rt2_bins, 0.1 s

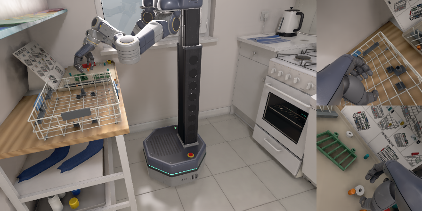R 600 -405 876, 0 0 -100, 93 38 0, 41, tips 15 19 124, 24 75 125, 7 75 126, -10 40 66, -22 39 59. L 518 121 1002, 0 0 -100, -100 -7 0, 35, tips 15 -22 124, 21 -72 125, 4 -72 125, -13 -73 122, -28 -74 109. Base. Camera 372 1192 1328, -18 -85 -50, -97 25 -6

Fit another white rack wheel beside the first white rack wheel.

0 128 128 128 128 128 128 148 128 128 128 128 128 128 128 128 128 128 128 128 128 128 128 128 128 128 128 128 128 162 128 128 128 128 128 128 128 128 128 128 128 128 128 128 128 128 128 128
